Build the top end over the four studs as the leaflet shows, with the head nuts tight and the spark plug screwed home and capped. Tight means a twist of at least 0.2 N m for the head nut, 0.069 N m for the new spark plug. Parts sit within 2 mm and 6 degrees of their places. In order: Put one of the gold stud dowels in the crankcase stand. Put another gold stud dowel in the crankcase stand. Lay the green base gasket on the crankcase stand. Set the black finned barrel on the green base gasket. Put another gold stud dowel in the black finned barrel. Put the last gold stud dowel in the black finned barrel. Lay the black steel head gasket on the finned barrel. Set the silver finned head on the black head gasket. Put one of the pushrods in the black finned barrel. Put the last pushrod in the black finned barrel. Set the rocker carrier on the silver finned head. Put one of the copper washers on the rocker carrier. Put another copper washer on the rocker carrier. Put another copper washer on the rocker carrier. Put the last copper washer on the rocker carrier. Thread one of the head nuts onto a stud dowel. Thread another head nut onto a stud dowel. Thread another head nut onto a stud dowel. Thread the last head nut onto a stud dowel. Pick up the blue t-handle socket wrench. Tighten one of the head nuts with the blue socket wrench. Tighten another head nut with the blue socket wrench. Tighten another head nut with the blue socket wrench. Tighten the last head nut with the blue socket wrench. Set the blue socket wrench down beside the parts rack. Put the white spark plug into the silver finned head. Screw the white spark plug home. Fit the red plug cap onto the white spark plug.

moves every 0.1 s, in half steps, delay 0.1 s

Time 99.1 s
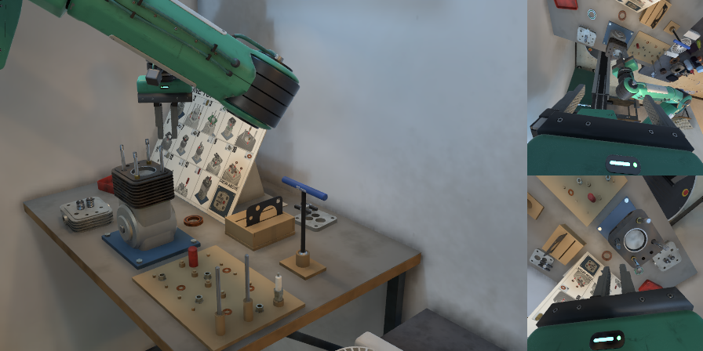C522 R450594541497600503400497495018e498548462 L458513579472583452579491439110e381457589

R552526495501570506500
R550526495501570506500
R548526495501570506500
R546526496501570506540
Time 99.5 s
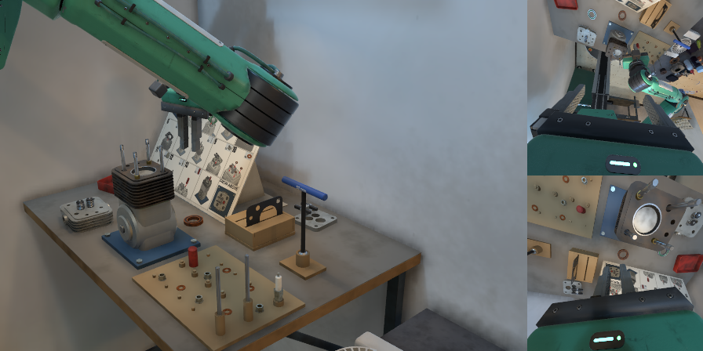C522 R461600540495600506412493547018e497551451 L458513579472583452579491439110e381457589

R548526495499570508540e494510471
R550528495499570508540e494508473
R550526495499570508540
R548526497499570508540
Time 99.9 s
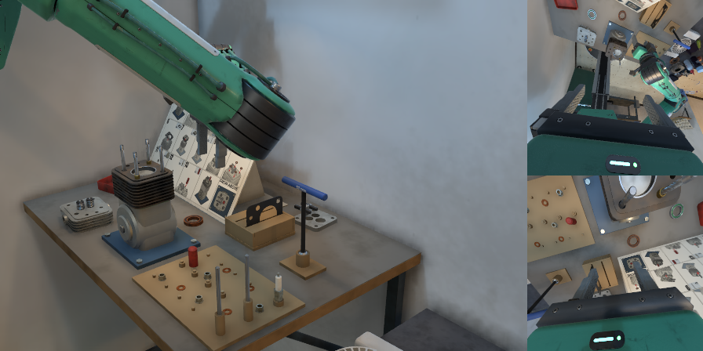C522 R472606539492599508449489585078e495554444 L458513579472583452579491439110e381457589

R548526495497570508522
R548528495497570508500
R548526495497570510500
R546526494497570510500
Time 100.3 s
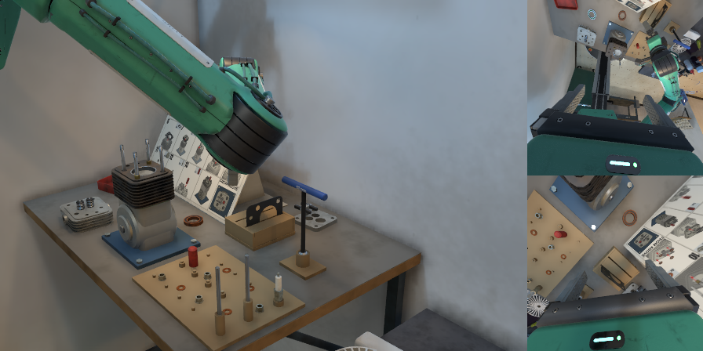C522 R484612538490599511501489599110e492557440 L458513579472583452579491439110e381457589

R546524494497570510500
R544524494495570511500e489512495
R544524494495568511500
R544524496497562510500
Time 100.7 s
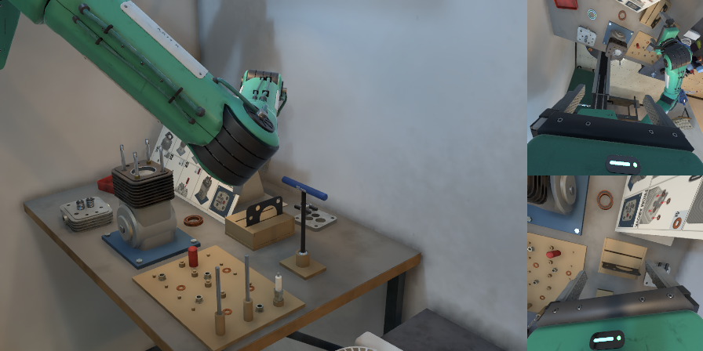C522 R494618537488598514552494585110e489560437 L458513579472583452579491439110e381457589

R536526495497550508500
R524528497497536505500
R512528500498518502500
R502526500
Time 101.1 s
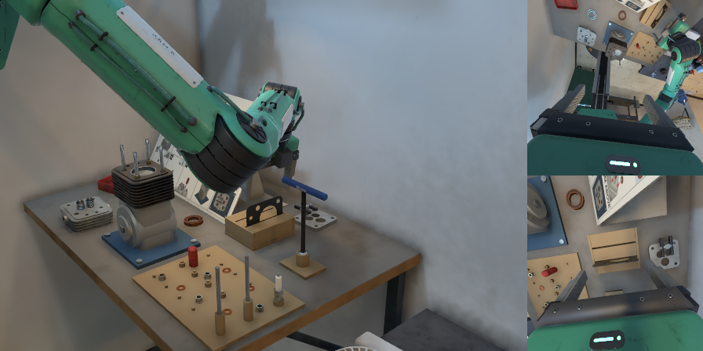C522 R501625537487598516577500563110e486563437 L458513579472583452579491439110e381457589

R498516500
hold
hold
R498496498
hold
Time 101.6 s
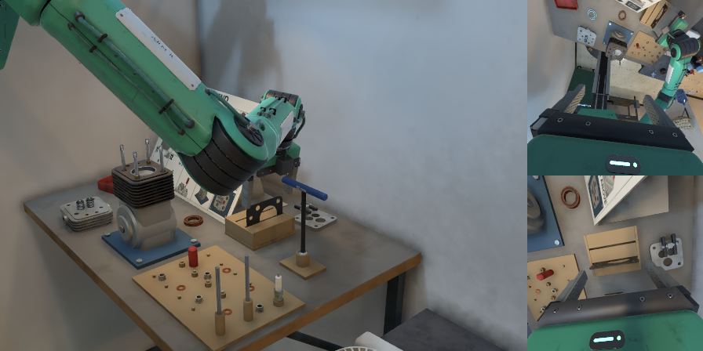C522 R501628537487598516578500563110e485564438 L458513579472583452579491439110e381457589

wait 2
R496506499
R493514497
R495524497
R498530498
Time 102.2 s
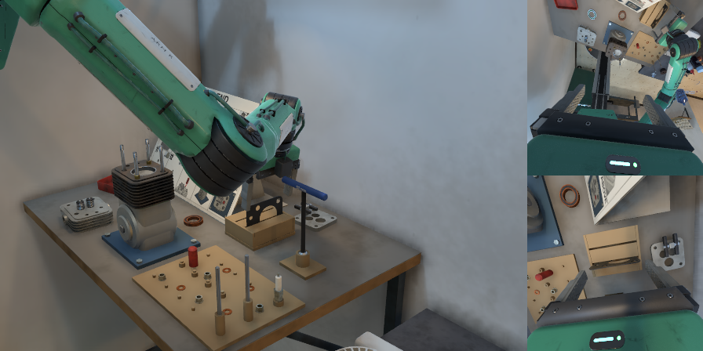C522 R501629536487598516578500563110e485565438 L458513579472583452579491439110e381457589

R496532499
R496532499
R496526501
R498520500
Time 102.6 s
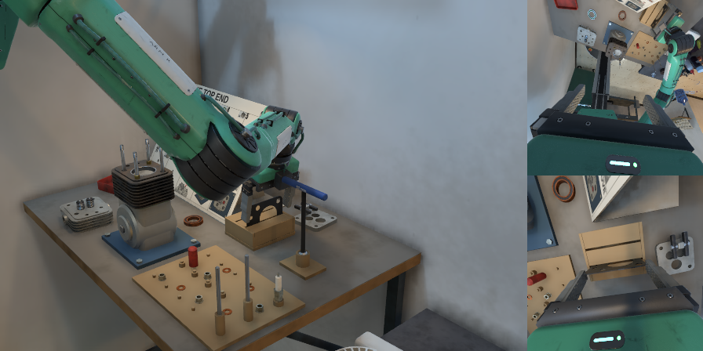C522 R501637536487598516578500563110e483567439 L458513579472583452579491439110e381457589

hold
hold
R498498500
R498498500502502500491
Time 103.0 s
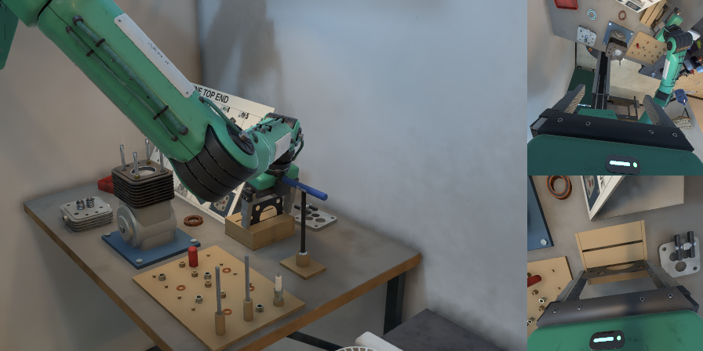C522 R501640536487598516578500563110e482567440 L458513579472583452579491439110e381457589

hold
R498498498500500500500
hold
R498496500500500500497
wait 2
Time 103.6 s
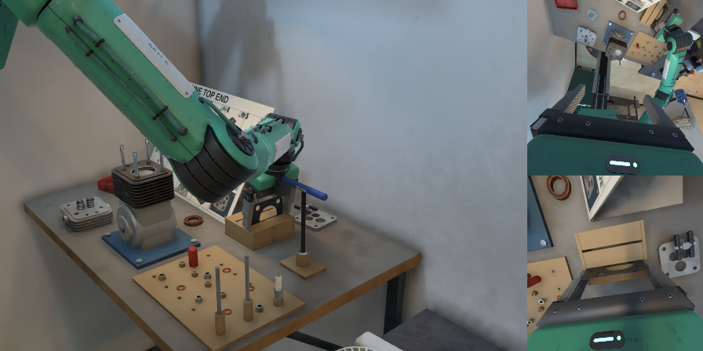C522 R501640536487598517578500563104e481568440 L458513579472583452579491439110e381457589

R496498499
hold
R498490498
R498478498
R498456498e516484498
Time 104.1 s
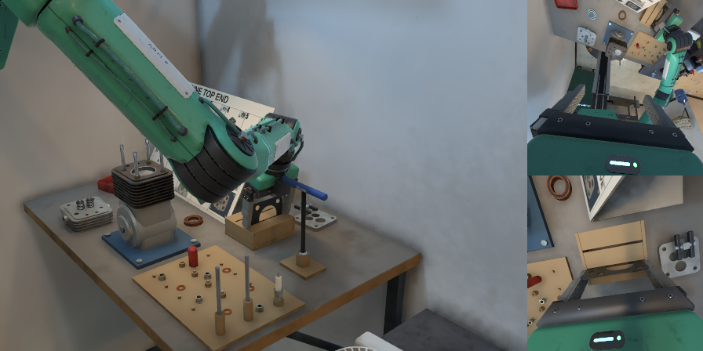C522 R501639536487598517578500563104e482568439 L458513579472583452579491439110e381457589

R500426500e525476494
R498400500500496500500
R492382501500490500500
R482390501498474502500
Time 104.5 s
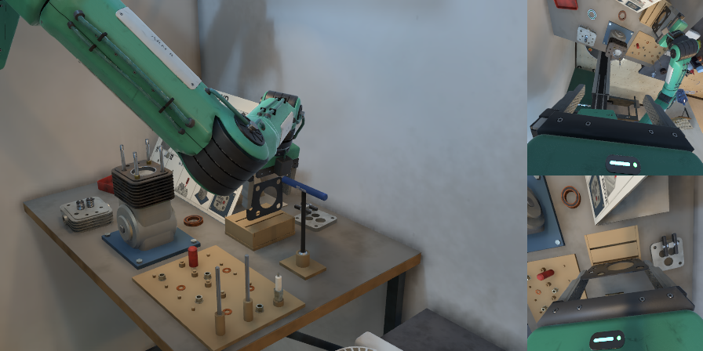C522 R501625536487598517577500563104e486563437 L458513579472583452579491439110e381457589

R472414500499454506500
R465442499499440508500
R461462497501432508500
R459472498501428508500
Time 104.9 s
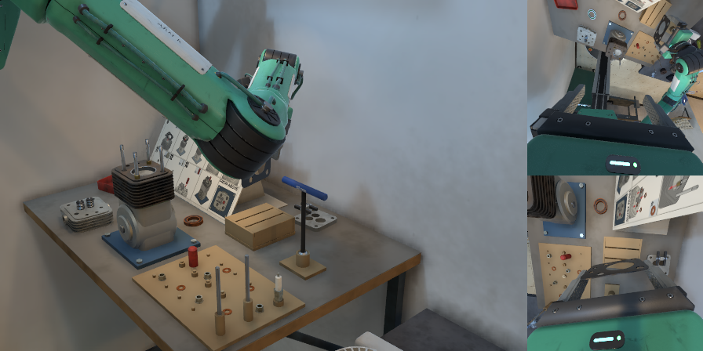C522 R496606536480597511555502584104e492557438 L458513579472583452579491439110e381457589

R459476496503426510500
R459476496506428513500
R459476496506430517500
R459476498509430519500
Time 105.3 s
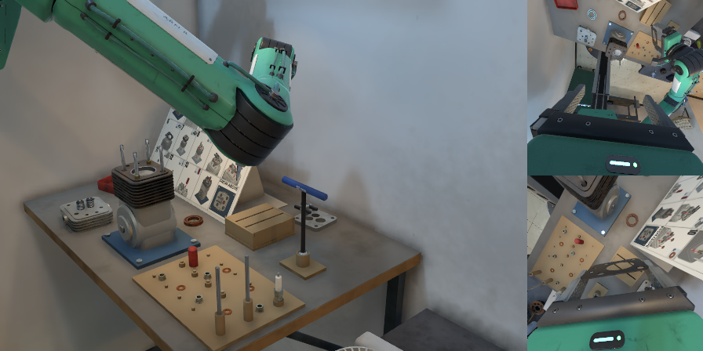C522 R487601535468595499496500600104e495554444 L458513579472583452579491439110e381457589

R460476500511430519500
R462474499513432520500e517478532
R461472497513432522500e525464531
R463470497516434524500e525460531
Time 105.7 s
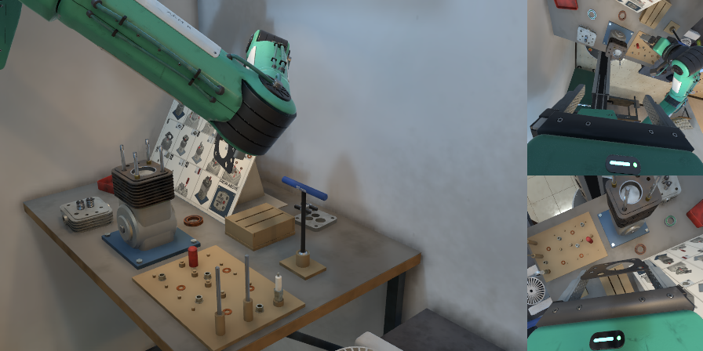C522 R480596535459590488453490588104e496552449 L458513579472583452579491439110e381457589

R463472497518436528500e516470530
R463472497521438531500e514474530
R459472498521438531500e515472532
R460472500523438531500e511474535
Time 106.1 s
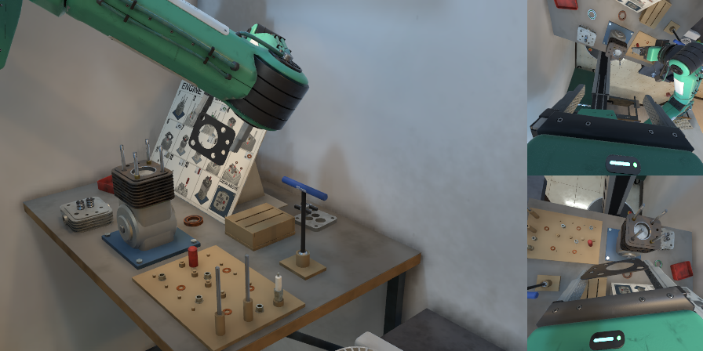C522 R471590535448582476420463547104e502543455 L458513579472583452579491439110e381457589

R460474500523440535500e507478533
R461474497525444537500e506480529
R463474497528446539500e508478527
R471478498523458531500e503486524
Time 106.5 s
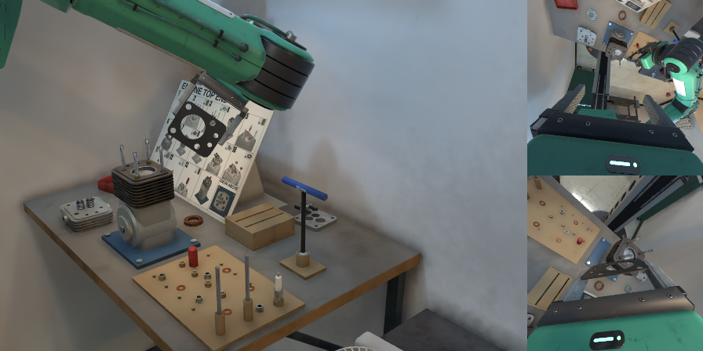C522 R463585535441573466422438502104e504538461 L458513579472583452579491439110e381457589

R484488498510480515500e500496514
hold
hold
hold
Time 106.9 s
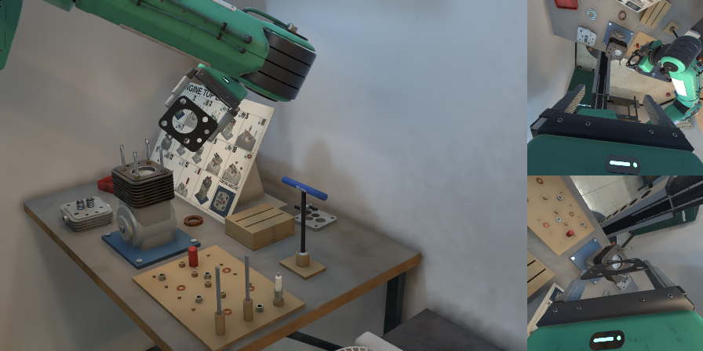C522 R461583534438569463430430486104e504537462 L458513579472583452579491439110e381457589

R482488499513480518500e498496516
R467478499525458537500e498492527
R462472501532452544500e501484532
R462472501533454546500e498490531
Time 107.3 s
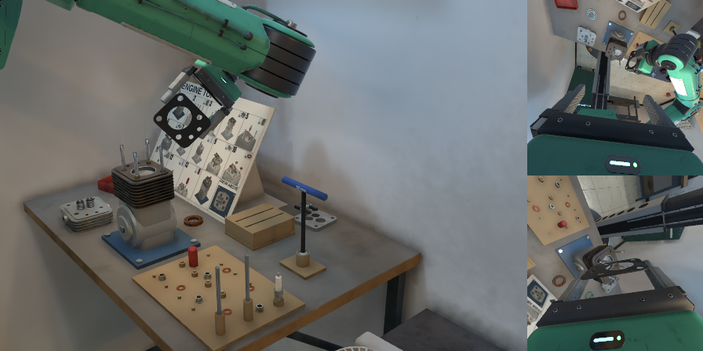C522 R456580534434563458448422465104e504536464 L458513578472583452579491439110e381457589

R462472499535456546500e496492529
R461472497535458548500e492500529
R461472497535462550500e494498527
R460474500536464552500e489506526
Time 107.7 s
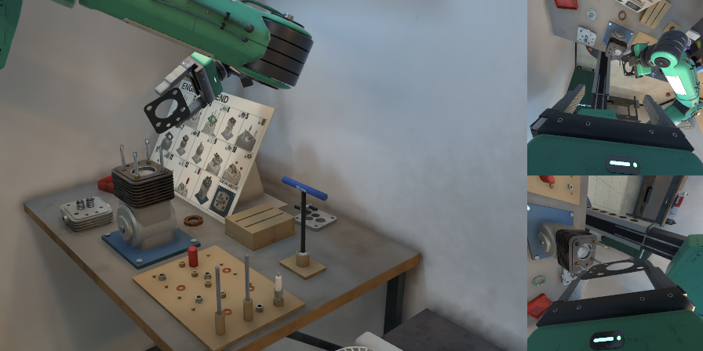C522 R449575534429550450493425434104e503535470 L458513579472583452579491439110e381457589

R462472499538466551500e489506524
R461472497540468553500e489508522
R461472497540472555500e484520518
R463476497538474555500e476534516
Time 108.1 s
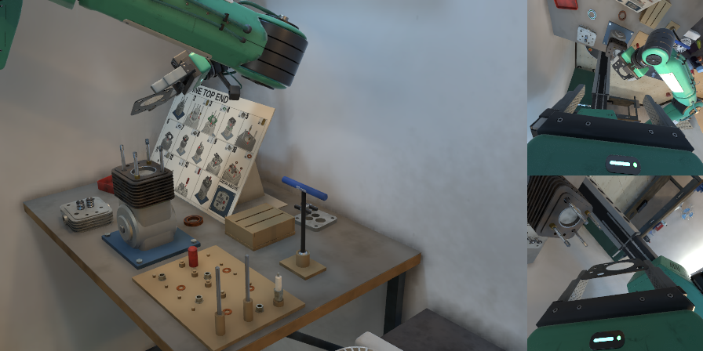C522 R441569534425536445537453420104e502536474 L458513579472583452579491439110e381457589

R465490499536478552500e472538516
R467510499533480546500e477522521
R476542499523484533500e477522523
R484570502513492520500e477518525
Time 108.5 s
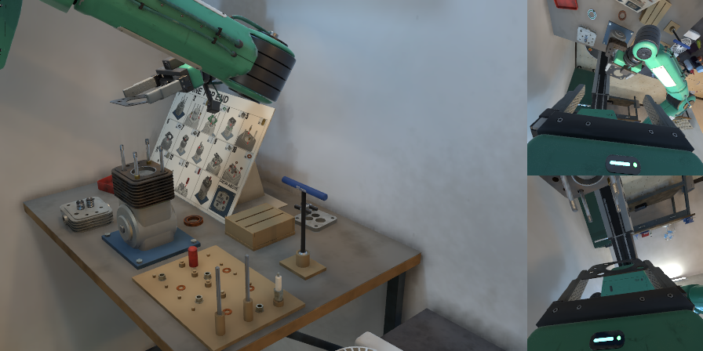C522 R434571534424523439562495421104e496543478 L458513579472583452579491439110e381457589

R492586501505496509500e479514525
R498582498e480514519
R497562496
R497540496
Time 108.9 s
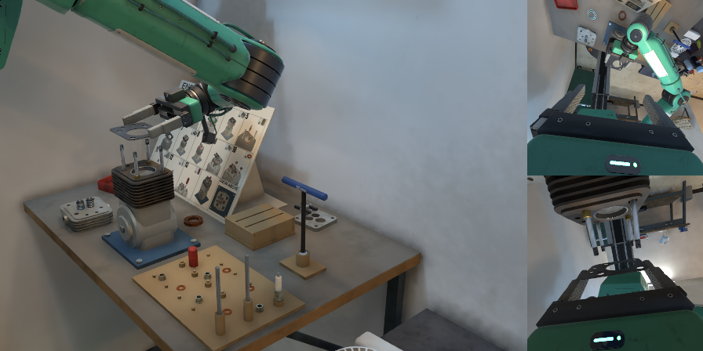C522 R433587534424520438563499422104e493546481 L458513579472583452579491439110e381457589

R498518498
hold
R498498500502500500500
hold
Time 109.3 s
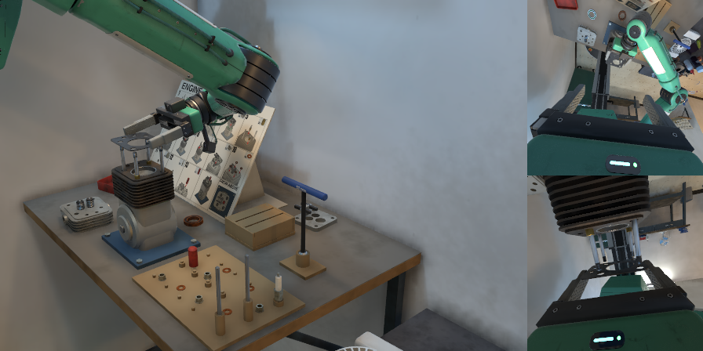C522 R433590534424521438563499422104e491548481 L458513579472583452579491439110e381457589

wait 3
R498500500
R498504500
R498504500
R498504500
